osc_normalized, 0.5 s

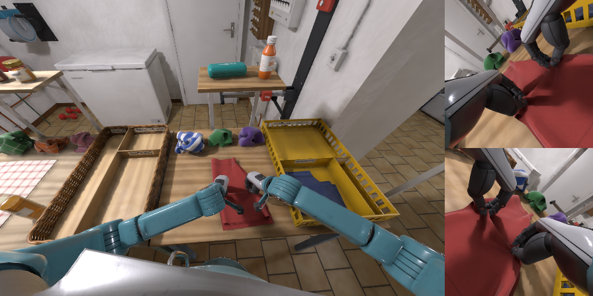R 426 -67 22, 0 4 -100, 86 51 2, 0, tips 18 46 121, 23 58 125, 5 57 125. L 393 47 22, 2 -3 -100, -100 -1 -2, 0, tips 19 -46 121, 21 -58 126, 5 -52 123. Base. Head 9 49. Camera 129 12 612, 65 10 -75, 15 -99 0

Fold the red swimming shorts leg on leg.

[-0.001, -0.009, 0.178, 0.000, 0.000, 0.000, 1.00, 0.000, 0.000, 0.000, 0.000, 0.000, 0.000, 0.000, 0.000, 0.000, 0.001, 0.010, 0.176, 0.000, 0.000, 0.000, 1.00, 0.000, 0.000, 0.000, 0.001, 0.006, 0.002, 0.000, 0.000, 0.000, 0.000, 0.000, 0.000, 0.000, 0.000]
